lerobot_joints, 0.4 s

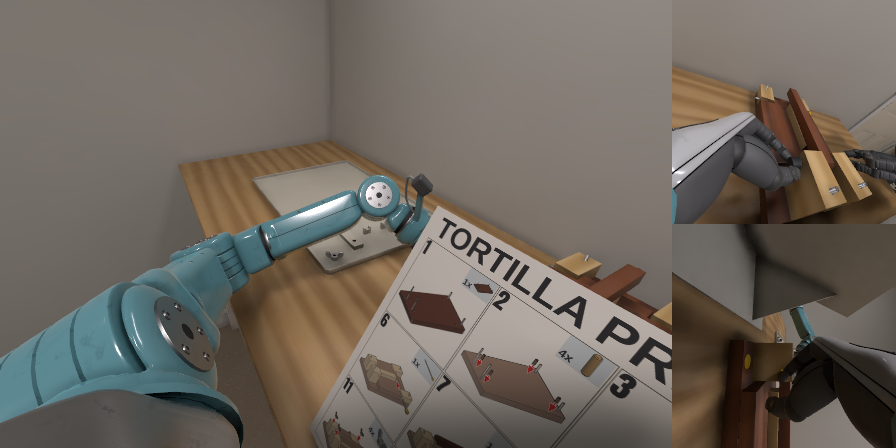R joints 71 16 -49 94 90 -59 -82, 541 87 87, 48 57 -66, -59 77 24, 16, tips 15 24 124, 15 67 125, 7 44 74. L joints 36 61 -11 103 106 -60 45, 532 258 87, -12 -91 -39, -97 2 26, 5, tips 16 -32 125, 16 -61 125, 7 -45 63. Torso joints 193. Base. Head 60 31. Camera 163 77 409, 43 74 -52, 87 -50 0
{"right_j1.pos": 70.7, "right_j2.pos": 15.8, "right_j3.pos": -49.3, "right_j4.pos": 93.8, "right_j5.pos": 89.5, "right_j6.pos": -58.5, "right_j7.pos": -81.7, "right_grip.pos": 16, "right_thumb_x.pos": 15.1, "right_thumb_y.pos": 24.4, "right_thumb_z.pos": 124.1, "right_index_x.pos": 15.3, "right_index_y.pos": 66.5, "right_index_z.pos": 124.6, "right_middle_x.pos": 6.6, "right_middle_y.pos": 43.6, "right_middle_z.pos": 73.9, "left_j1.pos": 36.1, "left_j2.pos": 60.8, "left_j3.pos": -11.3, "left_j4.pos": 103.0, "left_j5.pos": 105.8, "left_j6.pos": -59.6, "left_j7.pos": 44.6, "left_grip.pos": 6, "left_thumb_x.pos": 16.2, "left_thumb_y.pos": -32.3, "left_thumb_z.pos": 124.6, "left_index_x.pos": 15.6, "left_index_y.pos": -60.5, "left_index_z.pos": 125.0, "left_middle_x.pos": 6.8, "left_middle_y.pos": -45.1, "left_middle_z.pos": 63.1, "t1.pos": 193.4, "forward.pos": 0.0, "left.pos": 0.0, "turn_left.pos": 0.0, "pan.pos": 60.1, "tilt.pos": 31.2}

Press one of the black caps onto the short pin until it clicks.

{"right_j1.pos": 70.8, "right_j2.pos": 15.6, "right_j3.pos": -49.4, "right_j4.pos": 93.6, "right_j5.pos": 89.3, "right_j6.pos": -58.4, "right_j7.pos": -81.6, "right_grip.pos": 20, "right_thumb_x.pos": 15.2, "right_thumb_y.pos": 24.3, "right_thumb_z.pos": 124.1, "right_index_x.pos": 14.4, "right_index_y.pos": 72.7, "right_index_z.pos": 125.7, "right_middle_x.pos": 6.6, "right_middle_y.pos": 43.6, "right_middle_z.pos": 73.9, "left_j1.pos": 36.5, "left_j2.pos": 60.5, "left_j3.pos": -12.1, "left_j4.pos": 104.1, "left_j5.pos": 104.7, "left_j6.pos": -59.0, "left_j7.pos": 46.0, "left_grip.pos": 0, "left_thumb_x.pos": 16.9, "left_thumb_y.pos": -43.0, "left_thumb_z.pos": 121.5, "left_index_x.pos": 17.1, "left_index_y.pos": -51.5, "left_index_z.pos": 122.4, "left_middle_x.pos": 6.8, "left_middle_y.pos": -45.1, "left_middle_z.pos": 63.3, "t1.pos": 193.4, "forward.pos": 0.0, "left.pos": 0.0, "turn_left.pos": 0.0, "pan.pos": 60.0, "tilt.pos": 31.2}
